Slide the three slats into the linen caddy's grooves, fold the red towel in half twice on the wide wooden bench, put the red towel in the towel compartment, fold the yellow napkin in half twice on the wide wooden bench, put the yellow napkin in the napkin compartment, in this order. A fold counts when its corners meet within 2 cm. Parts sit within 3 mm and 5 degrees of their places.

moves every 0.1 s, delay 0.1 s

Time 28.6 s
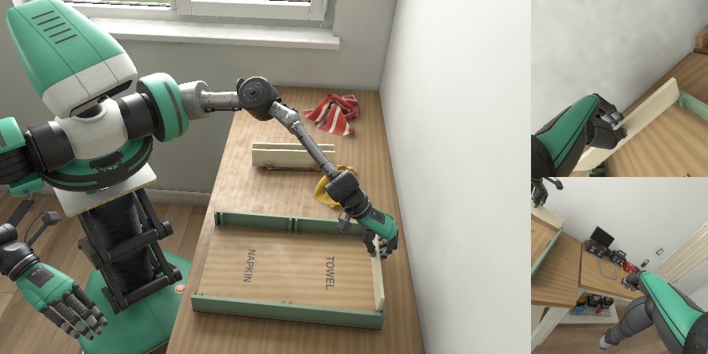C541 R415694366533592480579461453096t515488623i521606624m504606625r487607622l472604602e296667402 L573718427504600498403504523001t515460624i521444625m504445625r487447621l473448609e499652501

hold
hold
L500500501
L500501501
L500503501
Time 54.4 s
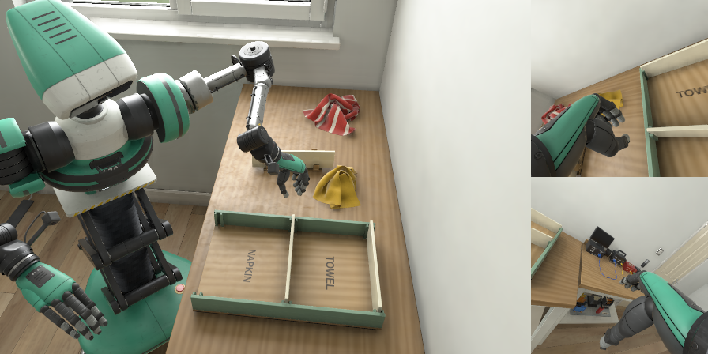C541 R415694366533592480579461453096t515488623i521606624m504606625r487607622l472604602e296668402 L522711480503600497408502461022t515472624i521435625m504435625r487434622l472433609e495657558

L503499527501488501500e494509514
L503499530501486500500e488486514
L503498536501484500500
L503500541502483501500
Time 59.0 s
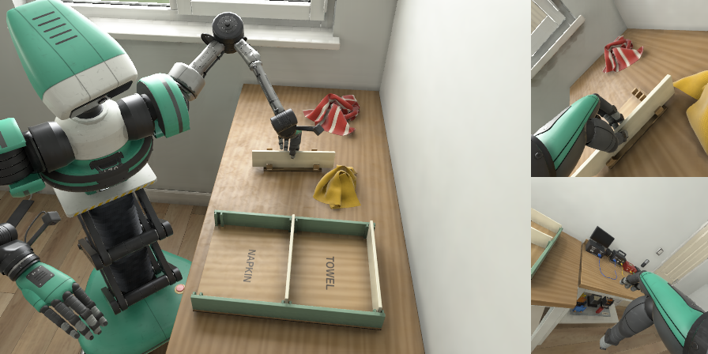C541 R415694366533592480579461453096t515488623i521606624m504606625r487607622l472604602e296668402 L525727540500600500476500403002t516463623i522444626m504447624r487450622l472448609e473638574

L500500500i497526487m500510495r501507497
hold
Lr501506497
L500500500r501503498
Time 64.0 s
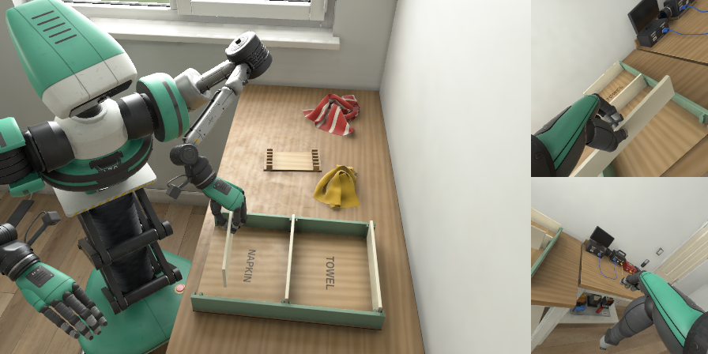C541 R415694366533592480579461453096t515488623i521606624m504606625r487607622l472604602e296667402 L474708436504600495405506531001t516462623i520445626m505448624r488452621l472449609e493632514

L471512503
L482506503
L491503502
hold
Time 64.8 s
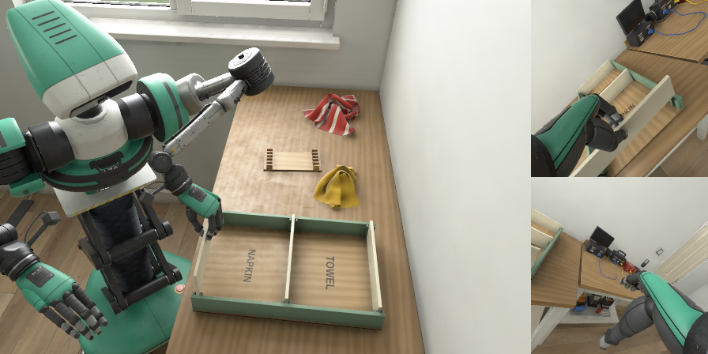C541 R415694366533592480579461453096t515488623i521606624m504606625r487607622l472604602e296668402 L465712437503600494405505532001t516462623i520445626m505448624r488452621l472449609e493635507

hold
hold
L500500501e503505499
L499500501501501499500e505509499
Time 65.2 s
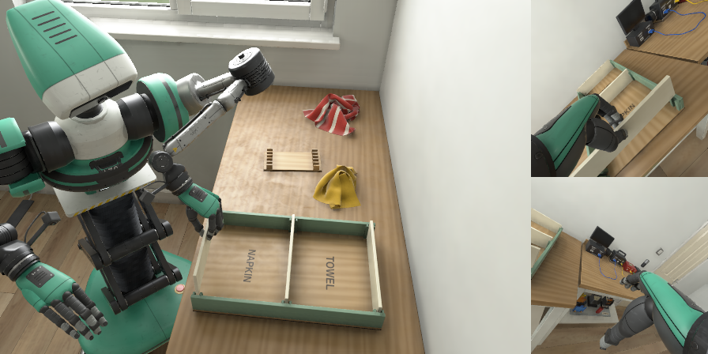C541 R414693366533592480579461453096t515488623i521606624m504606625r487607622l472604602e296667402 L465712437503600495406505532001t516462623i520445626m505448624r488452621l472449609e494636507

L499501502502502499500i498527485
L500502503503501499500e504508499
L500499501502501500500
L500500501i497526486r501505498
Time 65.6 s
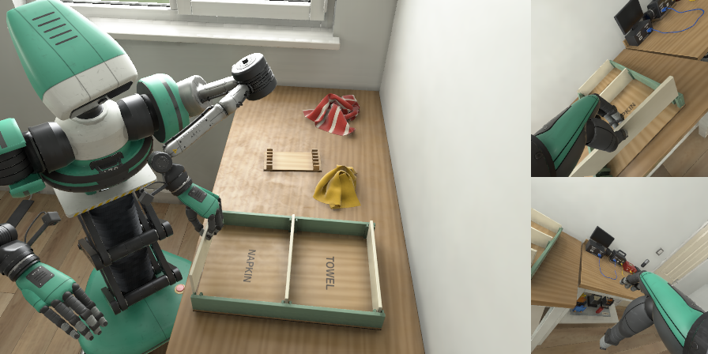C541 R415694366533592480579461453096t515488623i521606624m504606625r487607622l472604602e296668402 L465713438504600498406505534001t516463624i522446626m505448624r487451621l472449609e495639507

hold
hold
hold
L500500501501500499500
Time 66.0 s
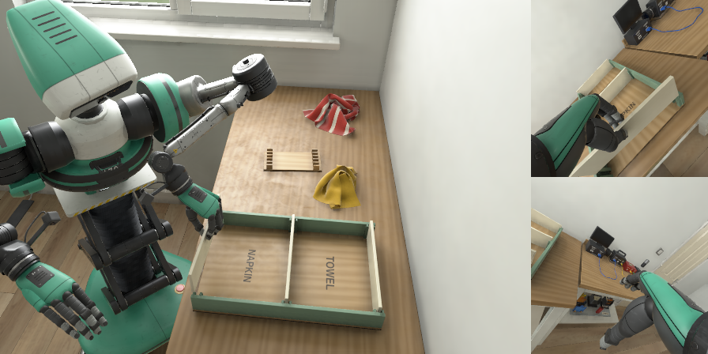C541 R415694366533592480579461453096t515488623i521606624m504606625r487607622l472604602e296668402 L465713438504600498406504535001t516463624i522445626m505448624r487451622l472449609e495639507

L500500501501499499500
L501499500501498500500
L501499499501497500500
L501500499501497500500
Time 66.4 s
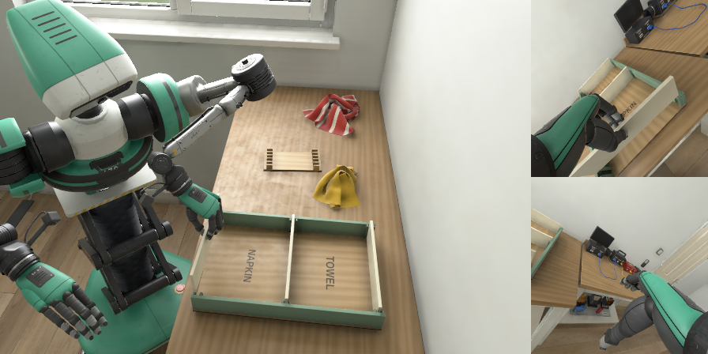C541 R415694366533592480579461453096t515488623i521606624m504606625r487607622l472604602e296668402 L466713438505600500405504532001t516463624i521445626m505448624r487451622l472449609e494639506

L500500500502497500500
hold
L500500500501499500500
Lr501506497
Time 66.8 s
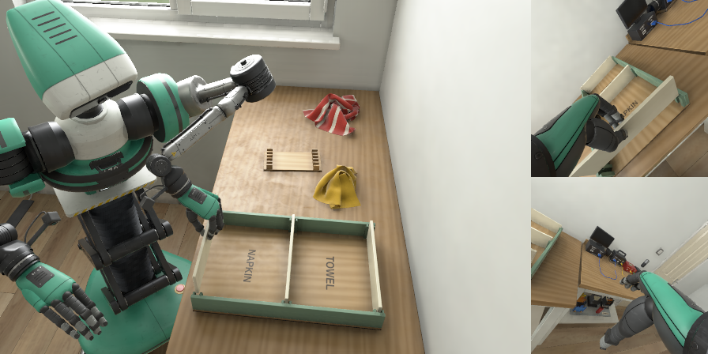C541 R414694366533592480579461453096t515488623i521606624m504606625r487607622l472604602e296668402 L466713438504600502404504529001t516463624i521445626m505448624r487451622l472449609e494638504

L500499500500499500500
L500499500
hold
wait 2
L500500501500501501500
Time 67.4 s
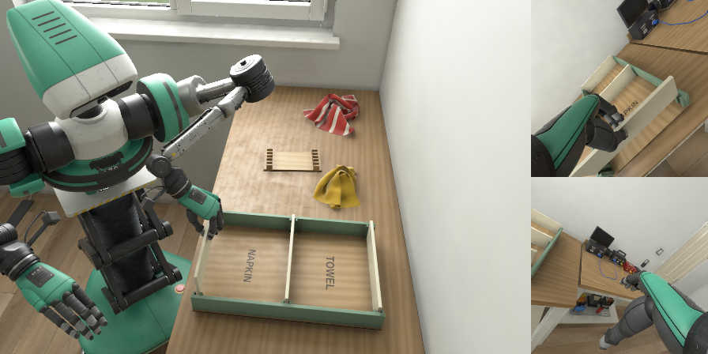C541 R415694366533592480579461453096t515488623i521606624m504606625r487607622l472604602e296668402 L466713438504600502404504528001t516463624i521445626m505448624r487451622l472449609e494638504

L500500501499501501500
L500501501
L500502500
L500502500
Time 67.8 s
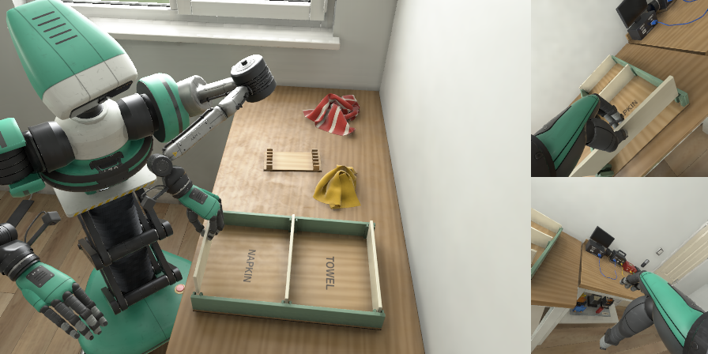C541 R415694366533592480579461453096t515488623i521606624m504606625r487607622l472604602e296668402 L466714438503600501404503529001t516463624i521445626m505448624r487451622l472449609e494639505

L500502499
L499502499499500500500
L499502499
L500502500499500501500
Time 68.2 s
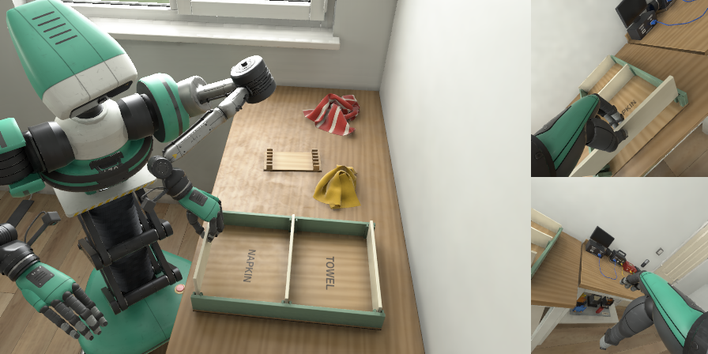C541 R415694366533592480579461453096t515488623i521606624m504606625r487607622l472604602e296668402 L466715438504600500404503529001t516463624i521445626m505448624r487451622l472449609e494639504

L500503501498500501500
L500503501
L500502501
L500502501t500466483r502507497
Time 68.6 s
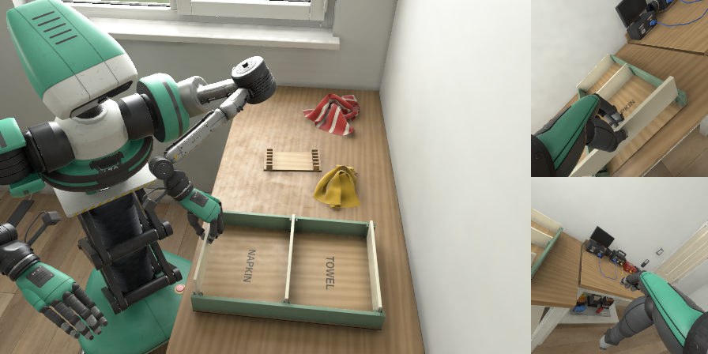C541 R415694366533592480579461453096t515488623i521606624m504606625r487607622l472604602e296668402 L466716438503600499404503529001t516463624i521445626m505448624r487451622l472449609e495640505

L500503501
L500503500
L500502500
L500501500
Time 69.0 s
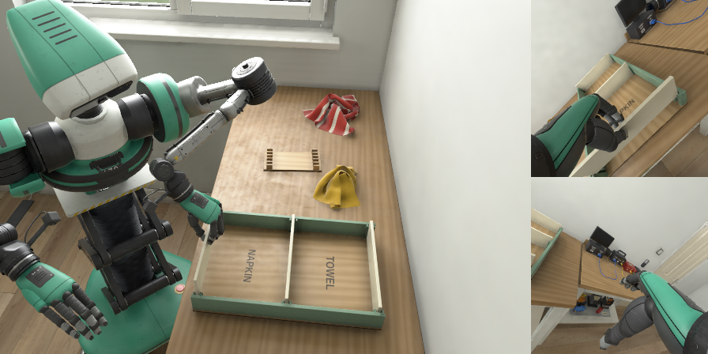C541 R415694366533592480579461453096t515488623i521606624m504606625r487607622l472604602e296668402 L466718438503600499404503529001t516463624i521446626m505448624r487452622l472449609e495640504

hold
hold
hold
L500501501
L500502501
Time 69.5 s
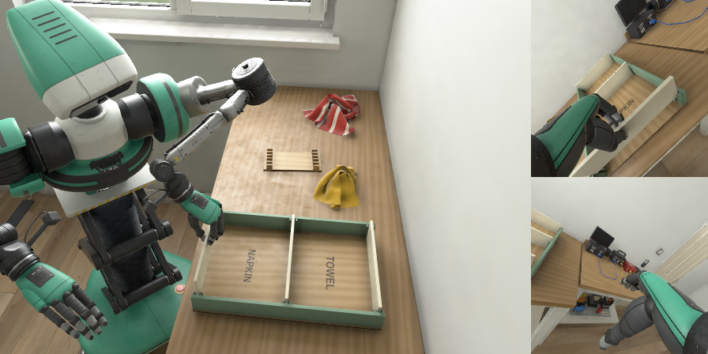C541 R414694366533592480579461453096t515488623i521606624m504606625r487607622l472604602e296668402 L466718438503600499404503529001t516463624i521446626m505448624r487452622l472449609e495641504

L500503500
L500505500
L500506501
L499506501
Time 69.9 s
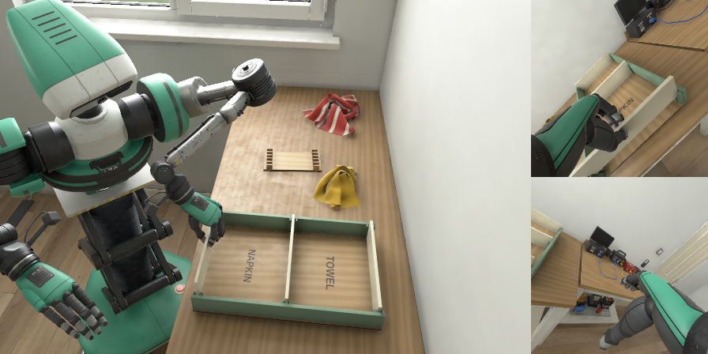C541 R414694366533592480579461453096t515488623i521606624m504606625r487607622l472604602e296668402 L466720438503600499404503529001t516463624i521446626m505448624r487452622l472449609e495641503

L499506500
L500506500
L500507501
L500508502
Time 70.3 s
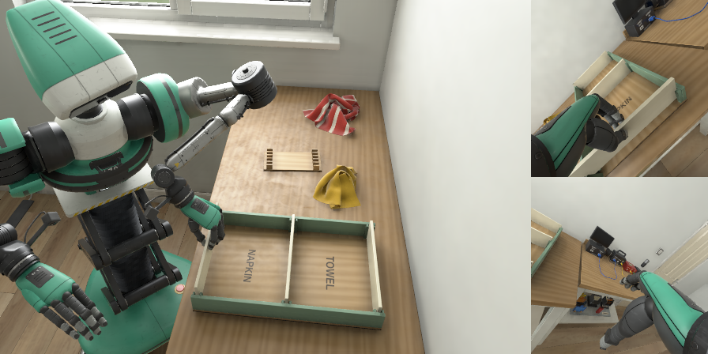C541 R414694366533592480579461453096t515488623i521606624m504606625r487607622l472604602e296668402 L466723438503600499404503529001t516463624i521446626m505448624r488452622l472449609e495642502

L500508502
L501507502
L501508502i497526486m500508496
L501508502499500501500e503507500
